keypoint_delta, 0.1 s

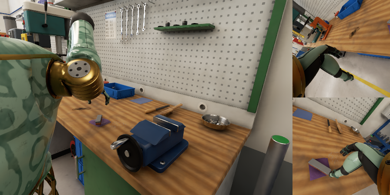R -220 244 727, -5 96 27, 99 0 17, 66, tips 13 0 105, 18 78 105, 3 78 105. L -472 233 679, 0 100 0, 22 0 -98, 69, tips 12 1 105, 18 -80 105, 3 -80 106. Camera 1254, 2 27 96, 100 -6 0

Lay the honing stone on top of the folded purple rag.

done
